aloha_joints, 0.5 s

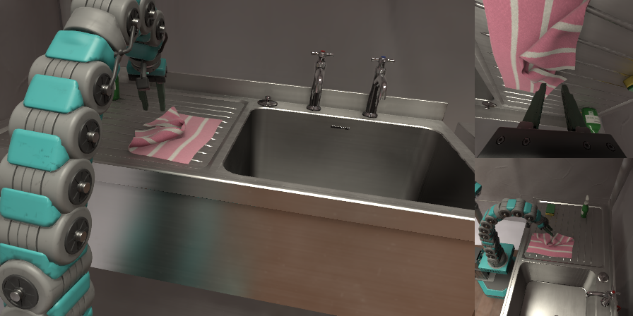R joints 1 2 1 11 5 34 -12, 535 15 968, 49 10 -86, -21 98 -1, 31. Torso joints 200. Camera -303 -341 1259, 89 14 -43, 19 -98 7
[0.025, 0.036, 0.013, 0.191, 0.095, 0.585, -0.206, 0.38, 0.200]

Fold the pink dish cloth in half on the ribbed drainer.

[-0.019, 0.035, 0.013, 0.192, 0.124, 0.586, -0.246, 0.38, 0.200]
